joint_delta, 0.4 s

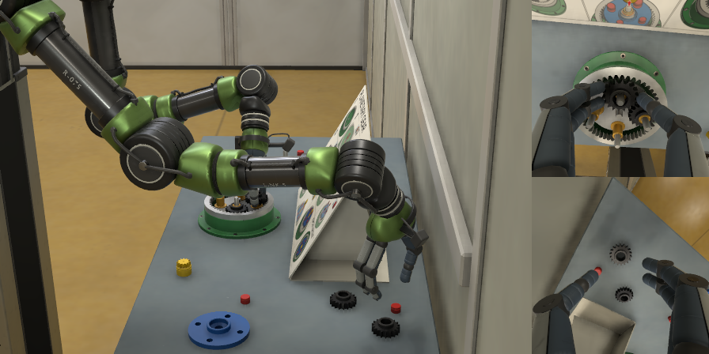R joints 9 37 60 33 -74 123, 728 -265 100, 0 0 -100, -70 -71 0, 58, tips 0 -38 146, 12 37 147, -12 37 147. L joints -2 -5 114 40 -101 107, 427 140 66, 0 0 -100, 7 -100 0, 41, tips 0 30 145, 12 -28 147, -12 -28 147. Torso joints 668. Base. Camera 748 -1570 852, -16 91 -39, 99 16 -2

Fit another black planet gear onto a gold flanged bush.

R500500500500500500501t500500500i500500500m500500500 L500500500500500500511t500506500i500493500m500493500 B500500500
